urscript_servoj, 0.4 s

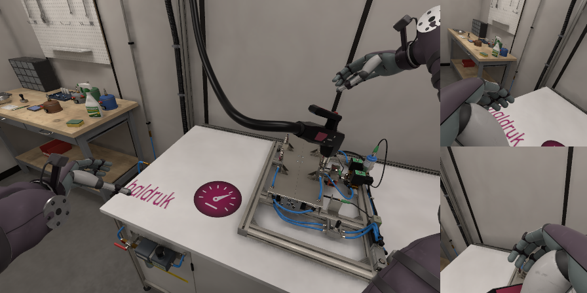R joints 95 28 111 52 -39 73 34, 503 -603 571, 48 51 -72, 77 -63 6, 56, tips 15 7 140, 22 78 140, 4 77 140, -13 78 136, -27 81 121. L joints 19 -15 40 129 -5 7 59, 527 71 394, 32 -73 -60, -93 -37 -3, 114, tips 15 24 137, 21 -109 141, 4 -109 141, -13 -110 136, -28 -111 118. Torso joints 542. Camera 54 -35 757, 78 -31 -55, -37 -93 0
servoj([1.6509, 0.4936, 1.9355, 0.9066, -0.6874, 1.2792, 0.5881]) # right
rq_move(130) # right
set_thumb([0.015, 0.007, 0.140]) # right
set_index([0.022, 0.078, 0.140]) # right
set_middle([0.004, 0.077, 0.140]) # right
set_ring([-0.013, 0.078, 0.136]) # right
set_little([-0.027, 0.081, 0.121]) # right
servoj([0.3380, -0.2560, 0.6995, 2.2503, -0.0940, 0.1210, 1.0324]) # left
rq_move(0) # left
set_thumb([0.015, 0.024, 0.137]) # left
set_index([0.021, -0.109, 0.141]) # left
set_middle([0.004, -0.109, 0.141]) # left
set_ring([-0.013, -0.110, 0.136]) # left
set_little([-0.028, -0.111, 0.118]) # left
set_torso([0.542])

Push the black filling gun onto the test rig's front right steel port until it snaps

halt
